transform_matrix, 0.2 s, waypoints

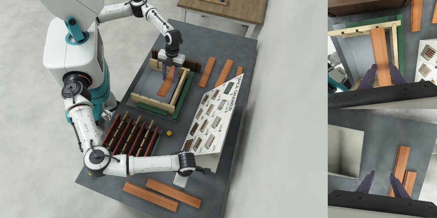R 438 -577 42, 0 0 -100, -50 -87 0, 57. L 468 -60 120, -8 -14 -99, 87 -49 0, 47. Base. Camera 326 -767 1021, 8 50 -86, 99 -15 0
right matrix: 0.867 -0.498 -0.001 0.438 -0.498 -0.867 -0.002 -0.577 0.000 0.002 -1.000 0.042; gripper: 0.057
left matrix: 0.485 0.871 -0.079 0.468 0.860 -0.491 -0.139 -0.060 -0.160 -0.001 -0.987 0.120; gripper: 0.047
base: 0.000 0.000 0.000

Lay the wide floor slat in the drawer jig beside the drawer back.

right matrix: 0.867 -0.498 0.000 0.438 -0.498 -0.867 -0.001 -0.577 0.001 0.001 -1.000 0.042
left matrix: 0.491 0.867 -0.088 0.466 0.857 -0.499 -0.129 -0.061 -0.155 -0.012 -0.988 0.118; gripper: 0.037
